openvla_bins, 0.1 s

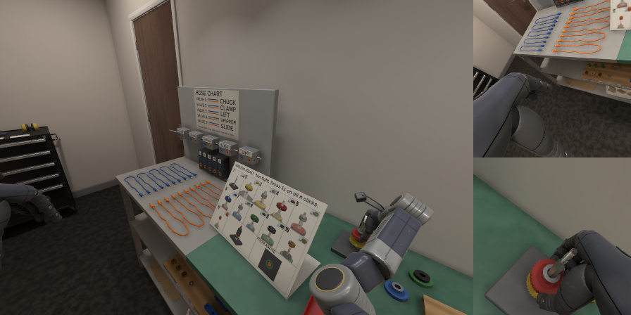R 447 271 690, -22 85 48, 53 -31 79, 33, tips 13 14 124, 15 79 125, 6 45 63, -10 43 56, -22 42 51. L -376 145 346, 0 93 37, 9 36 -93, 96, tips 15 12 123, 21 -106 124, 4 -106 125, -13 -107 122, -28 -104 102. Base. Camera 594, 0 -93 -37

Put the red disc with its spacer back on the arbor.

128 129 128 128 128 128 51 127 120 129 127 136 129 128 128 128 128 128 128 128 128 128 128 128 128 128 128 128 255 128 128 128 128 128 128 128 128 128 128 128 128 128 128 128 128 128 128
